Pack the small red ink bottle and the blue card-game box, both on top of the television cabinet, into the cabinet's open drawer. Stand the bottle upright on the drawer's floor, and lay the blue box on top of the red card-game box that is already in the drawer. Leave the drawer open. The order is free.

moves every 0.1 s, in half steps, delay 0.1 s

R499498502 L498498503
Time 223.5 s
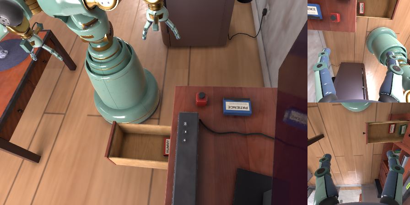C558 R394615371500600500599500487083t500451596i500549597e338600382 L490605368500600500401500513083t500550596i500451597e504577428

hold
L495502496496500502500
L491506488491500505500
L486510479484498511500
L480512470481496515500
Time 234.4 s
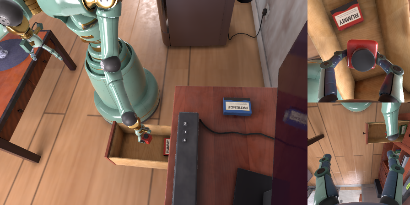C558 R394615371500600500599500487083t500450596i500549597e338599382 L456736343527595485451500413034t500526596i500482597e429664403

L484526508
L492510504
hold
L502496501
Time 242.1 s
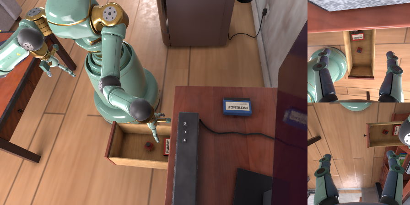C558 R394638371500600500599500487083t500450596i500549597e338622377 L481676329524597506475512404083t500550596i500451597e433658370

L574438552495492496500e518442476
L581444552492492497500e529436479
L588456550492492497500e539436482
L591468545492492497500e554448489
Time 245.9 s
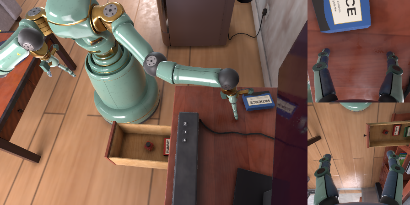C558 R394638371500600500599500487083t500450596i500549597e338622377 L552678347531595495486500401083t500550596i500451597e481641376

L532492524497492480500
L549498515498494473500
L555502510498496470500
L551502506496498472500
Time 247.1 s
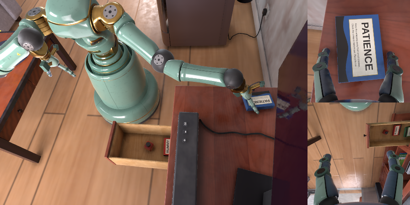C558 R394638371500600500599500487083t500450596i500549597e338622377 L570679352560580495492500400083t500550596i500451597e487644382

Lt500489500i500512500
Lt500488500i500512500
Lt500489500i500511500
Lt500492500i500510500
Lt500501500i500504500
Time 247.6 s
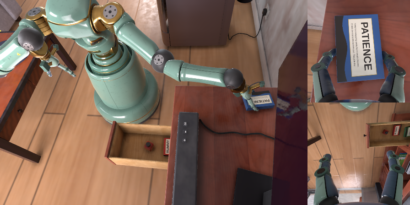C558 R394638371500600500599500487083t500450596i500549597e338622377 L570679352560580495492500400064t500538597i500463597e487644382

Li500505500
Lt500496501i500513500
Lt500487501i500521499
Lt500485501i500521499
Lt500483500i500523497
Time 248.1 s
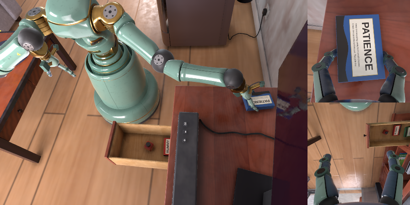C558 R394638371500600500599500487083t500450596i500549597e338622377 L570679352560580495492500400062t500539597i500466597e487644382

Lt500483499
Li500524496
hold
L488496503500500503500
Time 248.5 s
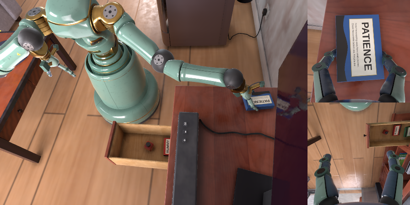C558 R394638371500600500599500487083t500450596i500549597e338622377 L570679352560580495492500400060t500537597i500465597e487644382

L475496503501500508500
L464496505501500518500
L455498503502500527500
L450498502501500531500
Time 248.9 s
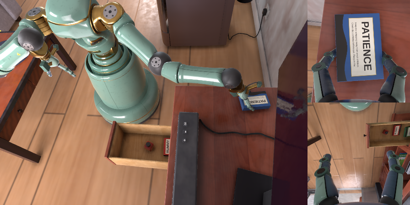C558 R394638371500600500599500487083t500450596i500549597e338622377 L565679352554584496492500400060t500537596i500465597e484645380

L448496503502500534500
L456496501503500532500
L466496502502500527500
L478498503501500516500
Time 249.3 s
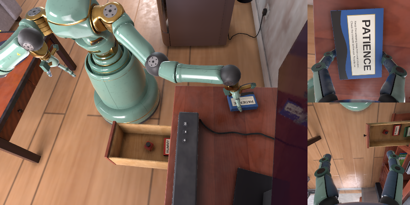C558 R394638371500600500599500487083t500450596i500549597e338622377 L556679352535594497492500400060t500537596i500466597e483642378

hold
hold
hold
L498474503t500481499i500529495
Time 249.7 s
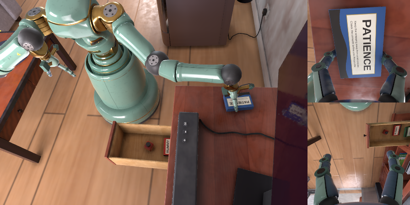C558 R394638371500600500599500487083t500450596i500549597e338622377 L552679352526597498492500400060t500537596i500466597e483641377

L493446502t500473497i500539489
L482426504500504500500t500472496i500540487
L470414507500510500500t500471495i500541486
L448414508501516498500e451474465
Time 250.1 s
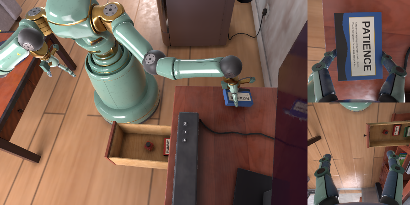C558 R394638371500600500599500487083t500450596i500549597e338622377 L550667352526597497490500401059t500536596i500466597e481637375

L430424509503520500500e435482460
L414438507503522500500
L405450505503524500500
L398466505503526500500e411502472
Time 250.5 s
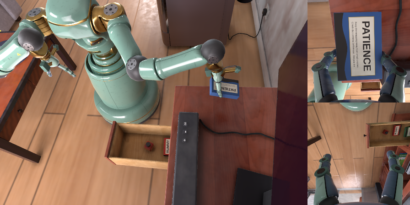C558 R394638371500600500599500487083t500450596i500549597e338623377 L534652354526596495475502403059t500536596i500466597e468634367

L395480502504528501500
L396492498504528501500
L397502496503530500500
L398516495503532500500
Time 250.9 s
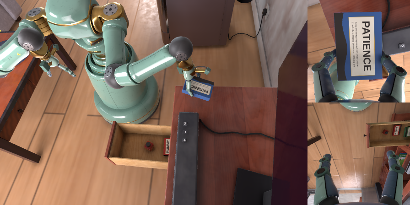C558 R394638371500600500599500487083t500450596i500549597e338622377 L512649353525597492455504411059t500536596i500466597e448636363

L399530493503532502500
L402540490503532502500
L405548490502532501500
L412556490502534501500
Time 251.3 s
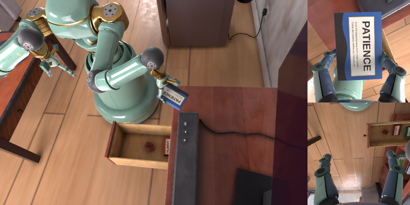C558 R394638371500600500599500487083t500450596i500549597e338622377 L490656351522597488435505425059t500536596i500466597e429643365

L420564489500534503500
L429572488500534503500e449564549
L434578487500534503500e479598560
L444586487500534503500e499608567
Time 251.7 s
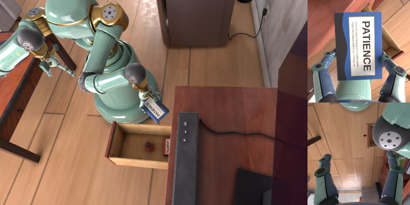C558 R394638371500600500599500487083t500450596i500549597e338622377 L473671348517597484417505444059t500536596i500466597e414654374

L453592486499534502500e505594569
L464596488498532503500e507572563
L476598489498532503500e510556556
L489600489496532502500e527556554
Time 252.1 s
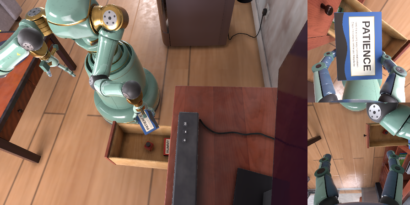C558 R394638371500600500599500487083t500450596i500549597e338622377 L464689346511597481407503463059t500536596i500466597e414674389

L500600490496530502500e546560555
L512600494496530502500e563556553
L520600497496530502500e563544546
L528598499498528503500e555528530
